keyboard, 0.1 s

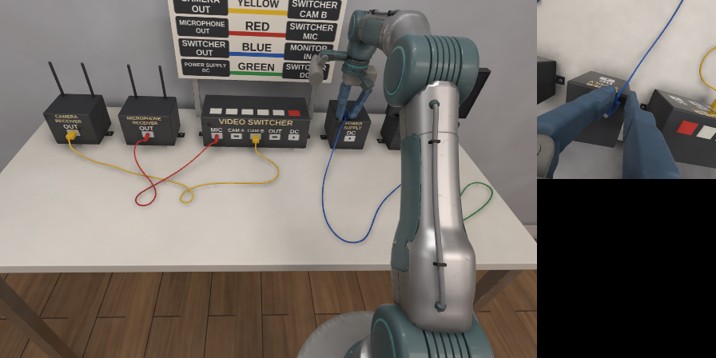R 248 505 843, -4 100 0, -100 -4 -4, 19. Base. Camera 637, 4 68 73, 100 -5 0

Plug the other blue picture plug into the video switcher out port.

> a1
